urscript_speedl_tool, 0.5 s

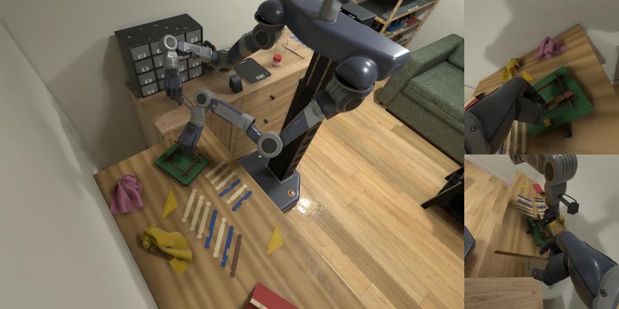R -181 771 836, 4 99 -15, 23 -16 -96, 21, tips 15 22 124, 15 72 126, 6 43 74, -10 40 66, -21 39 60. L -124 831 602, 0 100 0, 51 0 86, 0, tips 15 -39 124, 16 -54 126, 6 -43 71, -10 -41 63, -21 -39 57. Base. Camera 904, 7 82 57, 100 -8 0

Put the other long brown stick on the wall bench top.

speedl(in_tool([0.001, 0.001, 0.000, 0.00, 0.00, 0.00]), a=5) # right
rq_move(200) # right
set_thumb([0.000, 0.000, 0.000]) # right
set_index([0.000, 0.000, 0.000]) # right
set_middle([0.000, 0.000, 0.000]) # right
set_ring([0.000, 0.000, 0.000]) # right
set_little([0.000, 0.000, 0.000]) # right
speedl(in_tool([-0.087, -0.015, -0.002, 0.11, 0.16, 0.52]), a=5) # left
rq_move(255) # left
set_thumb([0.000, 0.000, 0.000]) # left
set_index([0.000, 0.000, 0.000]) # left
set_middle([0.000, 0.000, 0.000]) # left
set_ring([0.000, 0.000, 0.000]) # left
set_little([0.000, 0.000, 0.000]) # left
set_base([0.000, 0.000, 0.000])
